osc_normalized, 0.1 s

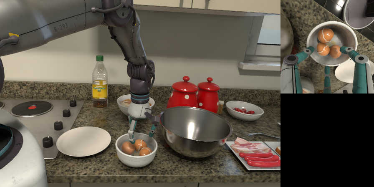R 506 87 94, 5 1 -100, -70 71 -3, 67, tips 0 -41 123, 35 20 123, -35 20 123. Camera 55 -292 458, 71 61 -35, 66 -75 6

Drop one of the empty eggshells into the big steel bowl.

[-0.001, 0.000, -0.043, 0.000, 0.000, 0.000, -0.13, 0.000, 0.000, 0.000, 0.000, 0.000, 0.000, 0.000, 0.000, 0.000]
